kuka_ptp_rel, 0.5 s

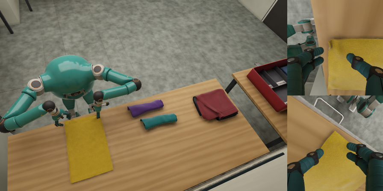R joints 110 66 -45 132 106 -98 -32, 379 -108 862, 1 15 -99, -58 80 11, 48, tips 0 -33 146, 12 32 146, -12 32 147. L joints 115 73 -54 128 110 -92 -100, 395 123 862, -4 -17 -98, 100 -8 -2, 47, tips 0 33 146, 12 -32 146, -12 -32 146. Torso joints 280. Base. Camera 1097 113 2130, -48 27 -83, 37 92 8

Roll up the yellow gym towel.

R: PTP_REL {A1 -4.30, A2 -0.52, A3 3.80, A4 1.80, A5 -1.33, A6 -0.81, A7 -36.45}
R: GRIP(47.6)
L: PTP_REL {A1 -1.16, A2 0.32, A3 -0.32, A4 0.46, A5 -1.04, A6 0.71, A7 -0.43}
L: GRIP(47.3)
